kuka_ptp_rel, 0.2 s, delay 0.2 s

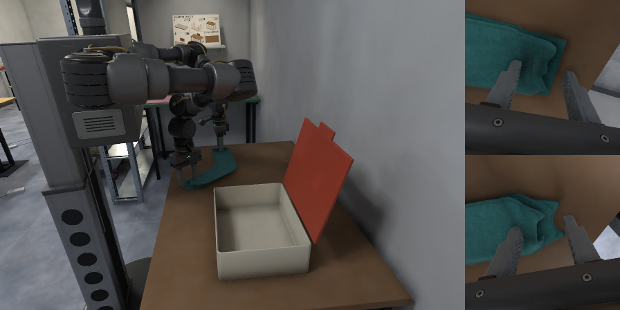R joints 85 -14 -120 122 -67 -19 105, 261 -4 29, 0 0 -100, -88 -48 0, 50. L joints 89 38 -122 111 -60 -11 156, 447 282 27, 0 0 -100, 7 100 0, 50. Torso joints 747. Base. Camera 214 -906 546, 22 88 -43, 97 -25 -3

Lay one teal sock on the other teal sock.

R: PTP_REL {A1 1.56, A2 0.08, A3 1.46, A4 1.63, A5 -0.53, A6 0.87, A7 1.40}
L: PTP_REL {A1 1.99, A2 1.91, A3 0.71, A4 1.53, A5 -1.17, A6 1.63, A7 -0.38}
